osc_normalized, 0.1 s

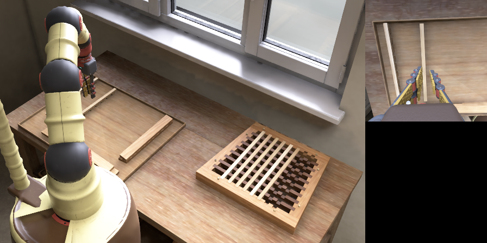R 543 476 107, -1 -1 -100, -2 -100 1, 20. Base. Camera -485 -761 1388, 59 43 -68, 58 -81 0

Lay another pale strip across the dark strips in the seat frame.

[-0.003, 0.014, -0.064, 0.000, 0.000, 0.000, 0.69, 0.000, 0.000, 0.000]
